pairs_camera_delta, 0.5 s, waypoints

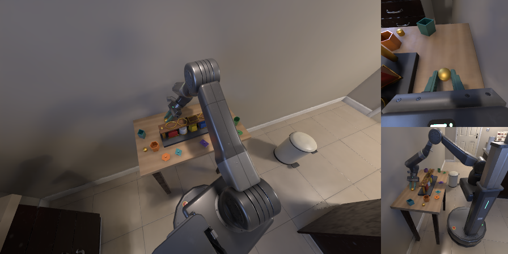R -167 -54 892, -64 66 38, -42 -72 56, 31. Base. Head 54 52. Camera 1519, 0 -61 -79

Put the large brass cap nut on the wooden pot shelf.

position x=+0 y=+5 z=+6 grip=+14 | base forward=+0 left=+0 turn_left=+0.0
